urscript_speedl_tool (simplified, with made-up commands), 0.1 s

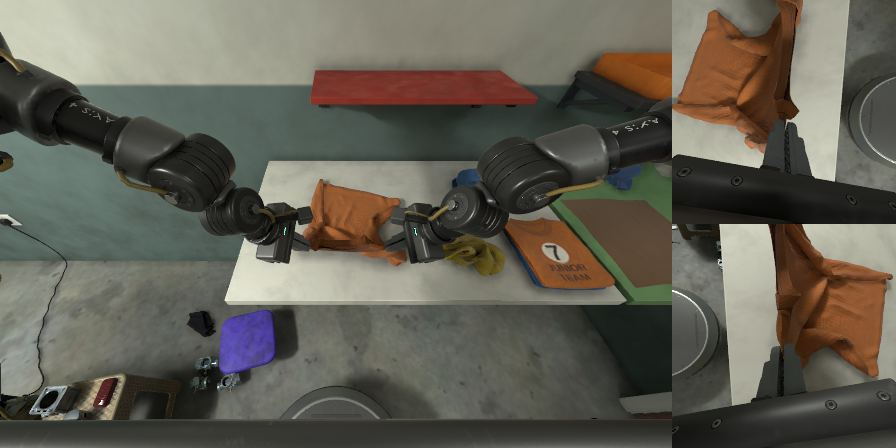R 128 449 328, -42 85 31, -12 -39 91, 3. L -74 446 327, 41 85 32, -11 39 -91, 3. Base. Head 0 49. Camera 1394, 0 75 66, 100 0 0

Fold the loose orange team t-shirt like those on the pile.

right: speedl(in_tool([-0.022, -0.126, 0.091, 0.27, 0.01, -0.07]), a=5)
right: rq_move(249)
left: speedl(in_tool([-0.027, 0.133, 0.092, -0.24, -0.05, 0.03]), a=5)
left: rq_move(250)
set_base([0.000, 0.000, 0.00])
set_head([0.00, 0.00])
